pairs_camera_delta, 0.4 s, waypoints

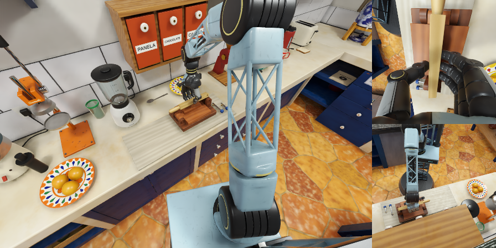R 42 -154 946, 7 72 69, -56 -54 62, 19, tips 0 -22 175, 30 21 177, 0 21 177, -30 21 177. Camera 795, 0 -62 -78

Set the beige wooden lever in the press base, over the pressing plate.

position x=+2 y=+9 z=+6 rotation rx=+7.0 ry=-3.7 rz=+3.1 grip=-15 thumb thumb_x=+0 thumb_y=+21 thumb_z=-9 index index_x=+0 index_y=-12 index_z=-4 middle middle_x=+0 middle_y=-12 middle_z=-4 ring ring_x=+0 ring_y=-12 ring_z=-4
